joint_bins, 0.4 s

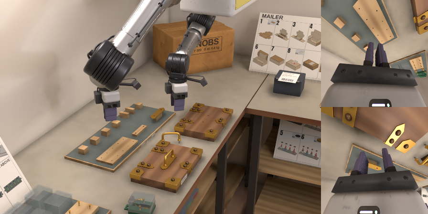R joints 30 20 -104 107 24 -81 59, 173 -23 877, 1 0 -100, -65 76 -1, 38. L joints 10 60 -59 121 -141 73 -77, 270 297 949, 0 0 -100, -71 71 0, 9. Torso joints 587. Base. Camera -540 1464 1648, 42 -80 -43, -89 -46 -1

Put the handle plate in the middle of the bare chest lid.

163 115 108 112 159 148 34 103 128 128 128 129 128 128 128 26 127 128 128 128
